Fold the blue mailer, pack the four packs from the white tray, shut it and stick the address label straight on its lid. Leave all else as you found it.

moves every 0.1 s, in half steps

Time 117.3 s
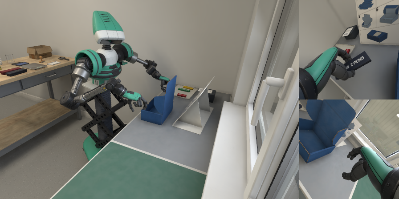C525 R488634497526597501597474502056t514512624i523582625m507582626r490540566l479539560e380632511 L538648608521598495407518467034t515479625i523431626m506431625r490458556l478458551e506620687

L443488442507538503500e509500469
L440490443507536505500e508502467
L439492445507536505500e507502464
L440494443509536505500e508502462
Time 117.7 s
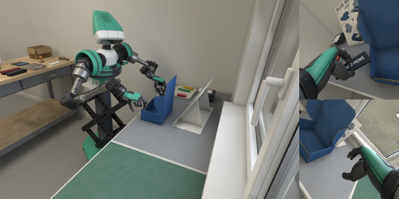C525 R488634497526597501597474502056t514512624i523582625m507582626r490540566l479539560e380632511 L525646596518598495402517495034t515479625i523431626m506431625r490458556l478458551e508620679

L449494436506536507500e508502456
L461496428504536506500e507500453
L466500425504538506500e505498453
L469498422504536506500t500486497i500508498r500499500l500500499e504496450
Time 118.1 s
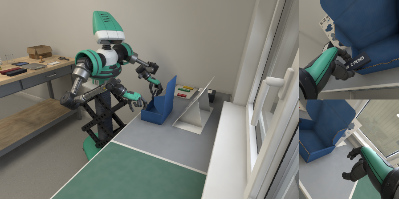C525 R488634497526597501597474502056t514512624i523582625m507582626r490540566l479539560e380632511 L515645581513599496403513522034t515479625i523431626m506431625r490458556l478458551e509620669

L475500418502532505500e500496442
L484502413501524503500e499496435
L499506406499514502500
L515516403
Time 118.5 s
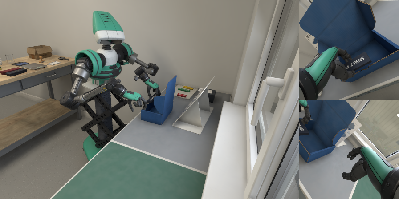C525 R488634497526597501597474502056t514512624i523582625m507582626r490540566l479539560e380632511 L511646562509600497409510540033t514479625i524432626m506431625r490457556l478458551e508619654

R500498500 L536544428
L549572461
L537592486e490524505
L518594498498498499500e488526508
